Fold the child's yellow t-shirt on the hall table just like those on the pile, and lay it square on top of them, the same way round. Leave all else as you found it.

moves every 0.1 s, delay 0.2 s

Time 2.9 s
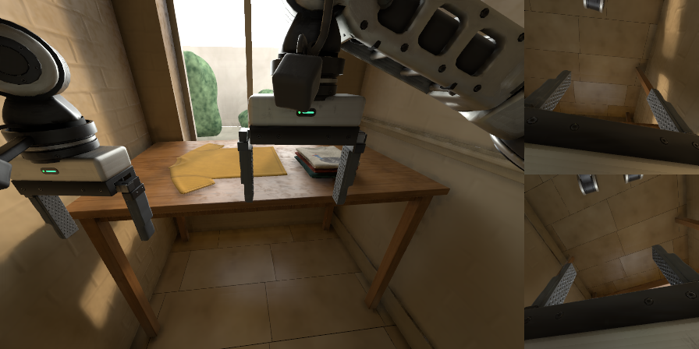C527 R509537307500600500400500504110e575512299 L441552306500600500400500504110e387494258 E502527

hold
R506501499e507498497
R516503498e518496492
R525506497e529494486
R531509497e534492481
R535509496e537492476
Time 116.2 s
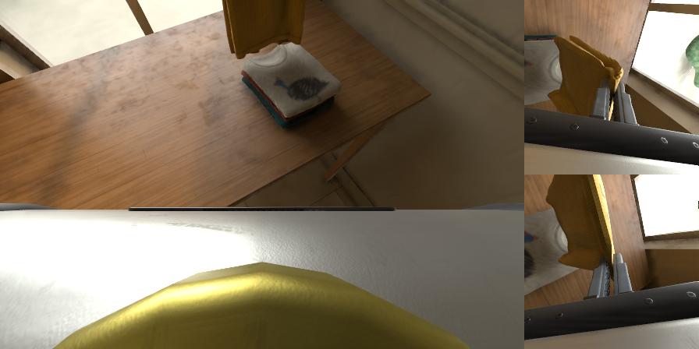C569 R516535386452578541464440572007e582521310 L486536371473580553463440572008e436493308 E500569

R503504511505494503500 L507504506505494503500
R502504509504495503500 L505503505505495503500
R501502505503497502500 L503501503503497502500
R500500502 L501500501
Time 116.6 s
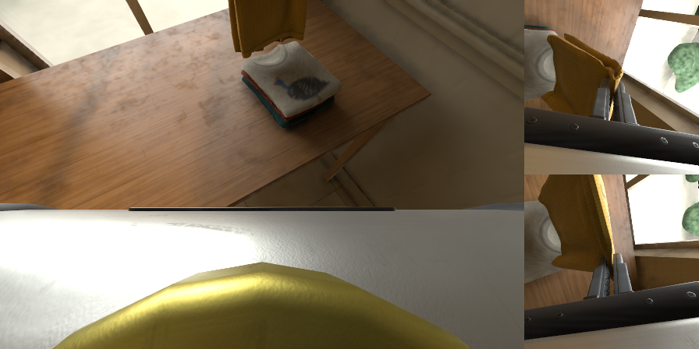C569 R518537391445572542460433563007e582524310 L489537373464575556460433563008e445493308 E500569

hold
hold
hold
hold
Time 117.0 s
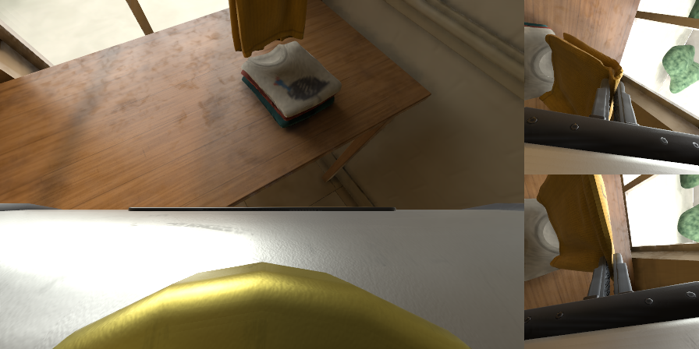C569 R518537392443570542460431561007e582525310 L490537374462573557460432561008e447494308 E500569

hold
R499499500
hold
hold
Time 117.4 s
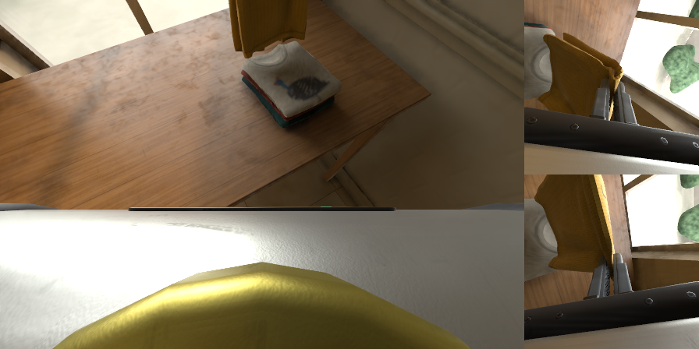C569 R518537392443571542460431561007e582525310 L490537374463573557460432561008e447494308 E500569

hold
hold
hold
hold
hold
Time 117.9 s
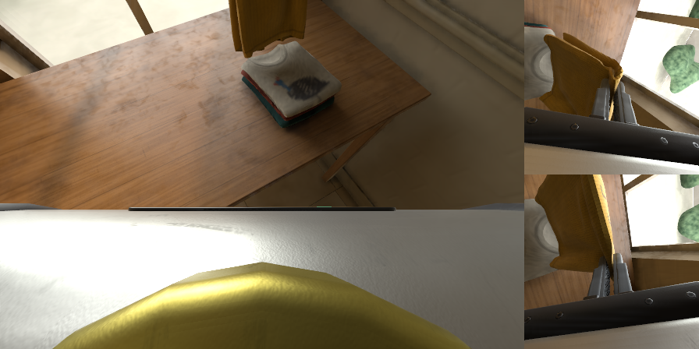C569 R518537392443571542460431561007e582525310 L490537374463573557460432561008e447494308 E500569

R498500503 L498500504501500500500
R495501507501500501500 L495501508502500501500
R494501510502500501500 L493501510
R495501510502500501500 L494501510502500501500
R495501509503500501500 L494501509502500502500
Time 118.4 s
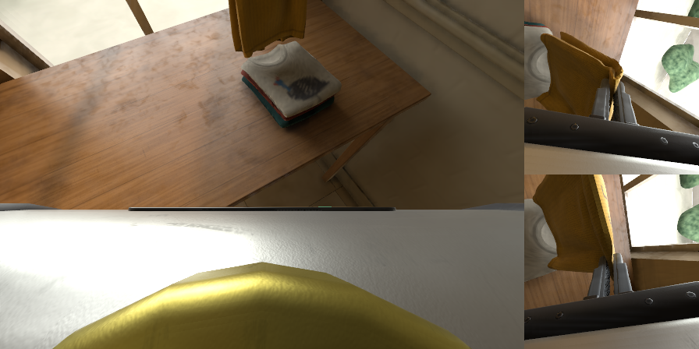C569 R517537393443570542460431560007e581525311 L489537376462572558460431560008e447494308 E500569

R494502509503500502500 L494503509502500502500
R495504510502500502500 L495504510503500502500
R495504510502500501500 L495504510503500501500
R495504509503500501500 L495504509503500501500
